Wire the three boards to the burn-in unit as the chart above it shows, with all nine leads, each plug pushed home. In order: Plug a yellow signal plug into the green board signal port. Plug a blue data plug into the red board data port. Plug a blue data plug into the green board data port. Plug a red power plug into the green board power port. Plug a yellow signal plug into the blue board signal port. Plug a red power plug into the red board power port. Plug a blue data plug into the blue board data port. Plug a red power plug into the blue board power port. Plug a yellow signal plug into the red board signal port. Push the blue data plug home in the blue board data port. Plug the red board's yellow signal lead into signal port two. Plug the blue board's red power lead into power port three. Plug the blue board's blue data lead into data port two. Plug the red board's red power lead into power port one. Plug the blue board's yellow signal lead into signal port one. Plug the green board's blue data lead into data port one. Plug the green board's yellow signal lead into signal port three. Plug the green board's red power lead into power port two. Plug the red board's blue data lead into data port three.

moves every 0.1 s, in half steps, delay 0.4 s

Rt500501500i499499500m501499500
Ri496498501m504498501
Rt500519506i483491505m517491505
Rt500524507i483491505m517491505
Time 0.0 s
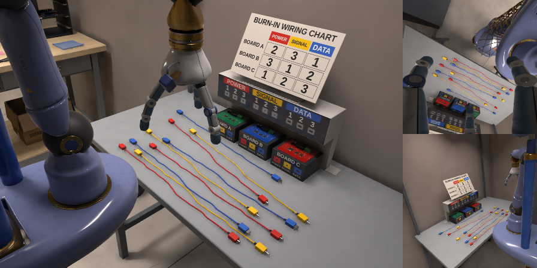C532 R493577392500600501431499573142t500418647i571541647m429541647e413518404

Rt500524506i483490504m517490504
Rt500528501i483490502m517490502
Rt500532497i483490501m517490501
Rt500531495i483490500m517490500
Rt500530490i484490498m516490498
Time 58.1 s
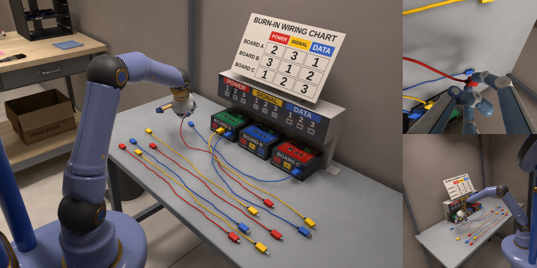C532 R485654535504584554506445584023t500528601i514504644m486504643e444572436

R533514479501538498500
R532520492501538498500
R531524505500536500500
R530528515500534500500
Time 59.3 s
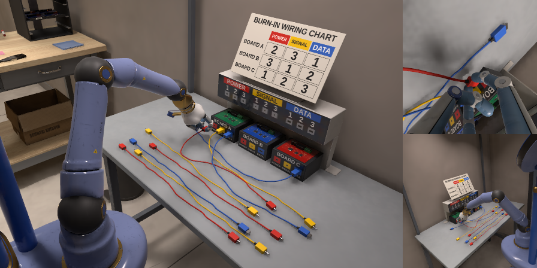C532 R504664528540583538560445558023t500528601i514504644m486504643e433577447

hold
hold
hold
R507498505
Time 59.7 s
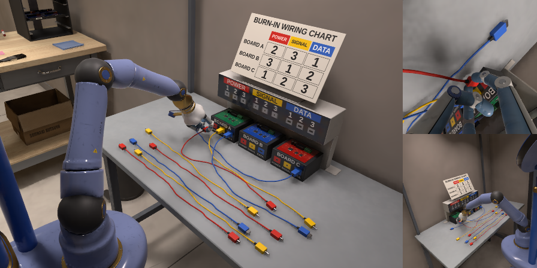C532 R505665529541583538561444557023t500528601i514504644m486504643e432579449

R513498510501500503500e509508510
R514500513500500504500
R514498513
R513498510
R511500509
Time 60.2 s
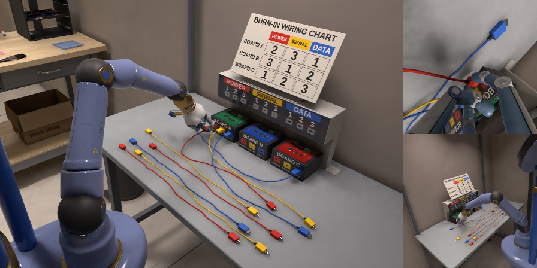C532 R506665530541583538561445557023t500528601i514504644m486504643e432579450

R513500510
R514500513
R517500516
R521500518
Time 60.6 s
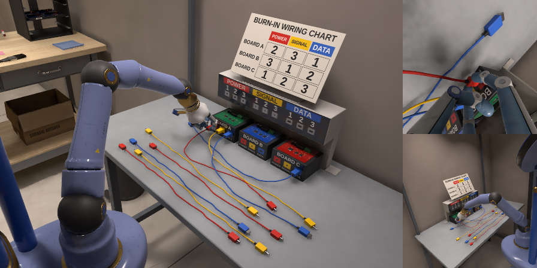C532 R509665532539584538562446557023t500528601i514504644m486504643e434581452

R521500518
R517502516
R512502512
hold
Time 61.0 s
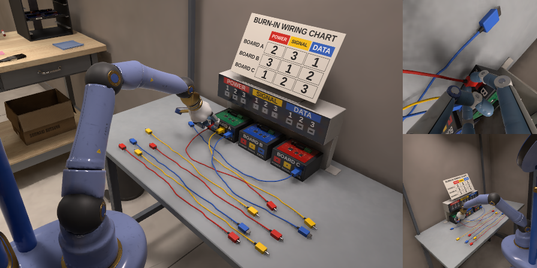C532 R512665535539584538562446557022t500528601i514499642m486500641e437584454

hold
hold
R502502501
R496502494
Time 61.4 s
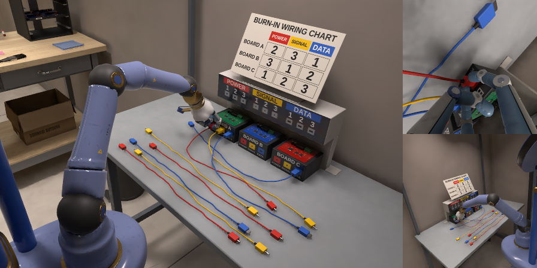C532 R513665536539584538562446557022t500528601i514497641m486497640e438585455

R492502492
R492502492
R493500495
hold
hold
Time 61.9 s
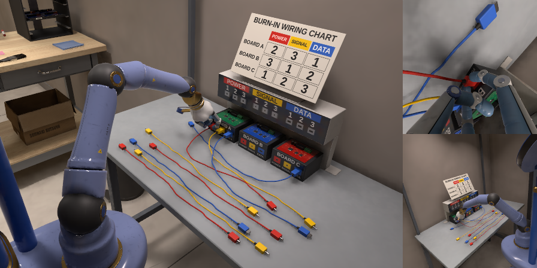C532 R512665535539584538562445557022t500528601i514500642m486501642e438584455

hold
Rt500499499i507504499m494504499
Rt500499500
Rm493504499
Rt500500501i508505500m492504499
Rt500501501i503504502m496504502
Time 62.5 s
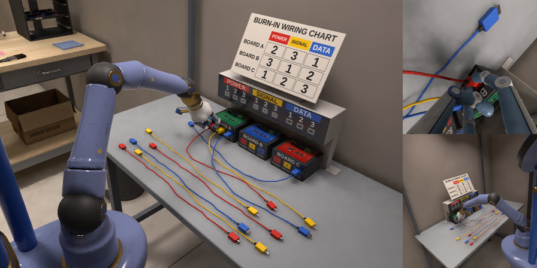C532 R511665535539584538562445557023t500528601i514504643m486504643e437583454

Rt500501502i500503503m501502503
Ri496501502m505500502
Ri497500502m503500502
Rm501500502
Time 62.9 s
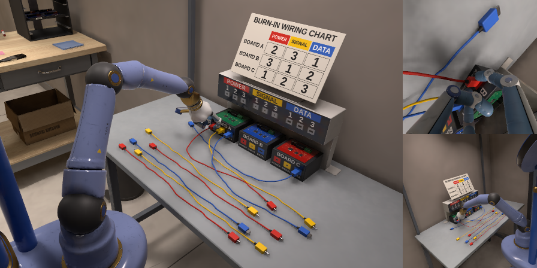C532 R511665535539584538562445557035t500528601i523509642m477509642e437583454

Rm500501502
Ri499500501
hold
R501498498
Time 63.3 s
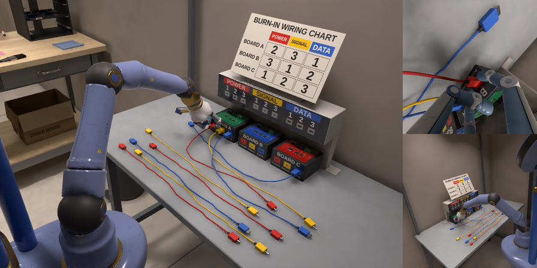C532 R511665535539584538562445557034t500529603i521511646m480511646e437583454

R498494495
R491486490
R477470482500504500500
R465458470500510500500
R453452458500520500500
